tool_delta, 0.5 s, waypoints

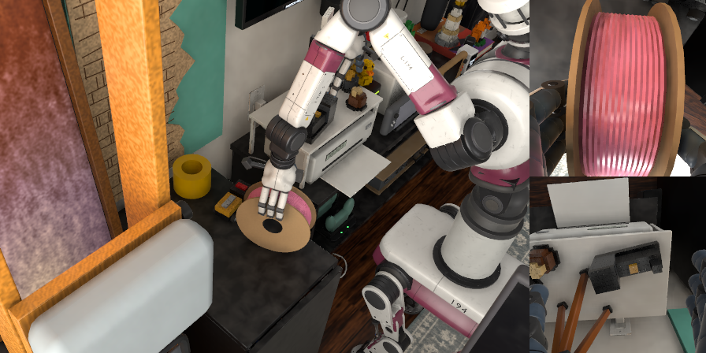R 288 882 1282, 0 100 0, -67 0 -74, 126, tips 0 -75 145, 23 74 147, 0 74 147, -23 74 147. L 112 1052 959, -1 100 0, 31 0 95, 58, tips 0 40 144, 23 -35 147, 0 -35 147, -23 -35 147. Camera 1206, 6 71 71, 100 -8 0

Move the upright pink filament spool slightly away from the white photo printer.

R500500500 L488486469500500515485t500469492i500518496m500518496r500518496
